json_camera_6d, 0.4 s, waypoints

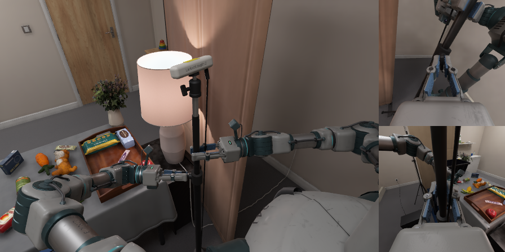R 20 86 686, -99 11 -12, -16 -57 81, 19. L -21 173 752, 100 1 -8, -8 20 -98, 9. Base. Camera 1702, -4 -81 -58
{"right": {"position": [0.020, 0.086, 0.686], "rotation": [-0.025, -0.816, -0.577, -0.158, -0.567, 0.808], "gripper": 0.019}, "left": {"position": [-0.021, 0.173, 0.752], "rotation": [-0.002, -0.980, -0.199, -0.085, 0.199, -0.976], "gripper": 0.009}, "base": [0.000, 0.000, 0.000]}

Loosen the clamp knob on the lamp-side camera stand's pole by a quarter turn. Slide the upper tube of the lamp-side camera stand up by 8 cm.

{"right": {"position": [0.020, 0.086, 0.686], "rotation": [-0.031, -0.813, -0.582, -0.164, -0.570, 0.805], "gripper": 0.000}, "left": {"position": [-0.022, 0.173, 0.753], "rotation": [0.048, -0.925, 0.376, -0.068, -0.379, -0.923], "gripper": 0.001}, "base": [0.000, 0.000, -0.001]}
